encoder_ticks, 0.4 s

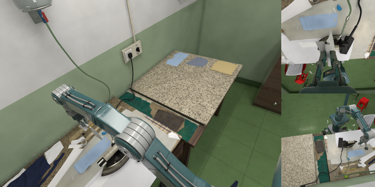R joints 12 39 52 0 89 10, 626 -124 1097, 0 0 -100, -36 -93 0, 9. Base. Camera 128 118 1636, 37 -64 -67, -91 -38 -15
2179,2495,2635,2045,3063,2160,9,0,0,2048

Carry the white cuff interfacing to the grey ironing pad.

2200,2552,2605,2046,3038,2167,4,0,0,2048
